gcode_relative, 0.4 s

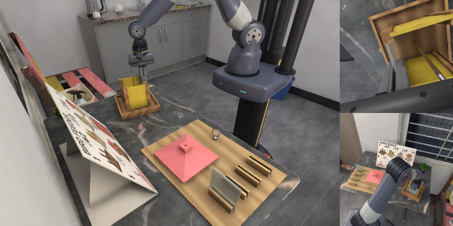R 429 -298 139, 0 0 -100, 94 -34 0, 3. Base. Camera 925 451 545, -54 -62 -57, -74 68 -4

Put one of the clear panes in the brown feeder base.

G91 G1 X0.5 Y0.2 Z-9.4 A0.0 B0.0 C0.0 S0.0
